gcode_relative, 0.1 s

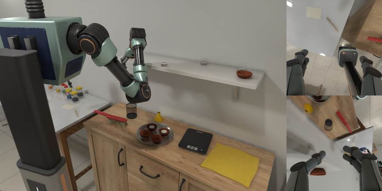R 487 -206 463, 39 39 -83, -71 70 0, 43, tips 0 -31 145, 12 30 147, -12 29 147. L 482 335 273, 0 0 -100, 0 -100 0, 126, tips 0 75 145, 12 -74 147, -12 -74 147. Base. Camera -648 -700 834, 85 31 -43, 33 -94 -2

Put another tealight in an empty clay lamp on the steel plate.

T1 G91 G1 X12.6 Y5.0 Z15.3 A1.4 B-1.5 C-0.4 S43.6
